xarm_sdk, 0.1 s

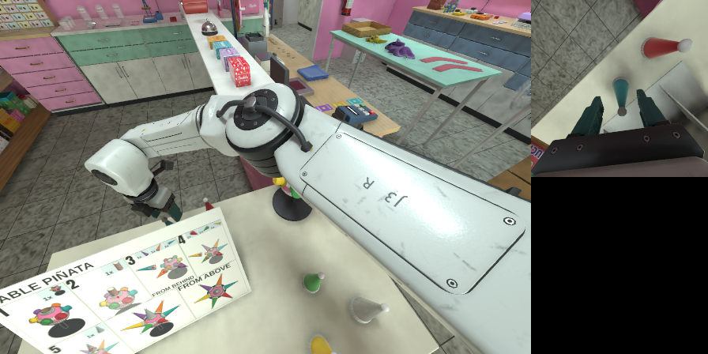R 840 366 910, 0 0 -100, -50 -87 0, 60. Base. Head -20 52. Camera 513 169 1399, 58 -21 -79, -34 -94 0
arm.set_servo_cartesian([840.3, 366.4, 910.4, -180.0, -0.2, -29.8])
arm.set_gripper_position(538)
base.move(0.0, 0.0, 0.0)
head.move(-19.9, 51.9)

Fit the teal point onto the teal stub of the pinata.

arm.set_servo_cartesian([831.5, 370.8, 876.9, -180.0, -0.2, -30.3])
base.move(-0.1, 0.0, 0.0)
head.move(-19.9, 51.8)
